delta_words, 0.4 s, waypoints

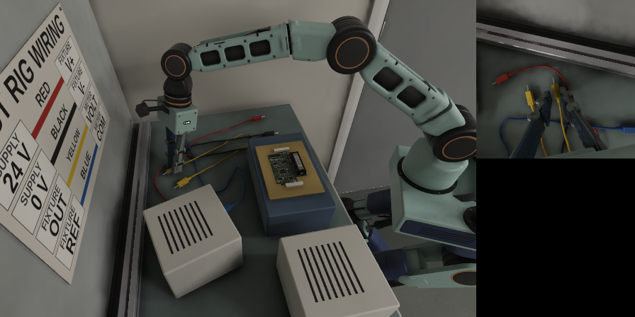R -195 566 551, -20 96 -17, -62 0 78, 19. Base. Camera 1447, -3 71 70, 100 4 0

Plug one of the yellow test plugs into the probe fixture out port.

R left 1 down 7 near 3 tipaway 0 close 1
